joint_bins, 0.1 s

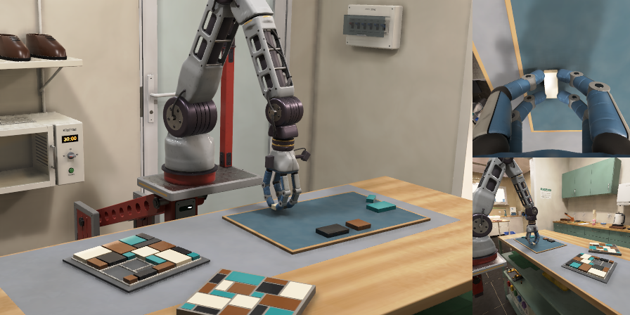R joints -8 20 135 -1 25 11, 657 50 37, 0 0 -100, 100 -5 0, 16, tips 18 -17 146, 18 16 146, -18 16 146, -18 -16 146. Torso joints 405. Camera 1945 -1087 570, -77 59 -23, 60 80 2

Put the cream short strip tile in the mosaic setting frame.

131 123 126 128 135 125 3 128 128 128 128 128 128 128 128 128 128 128 128 128
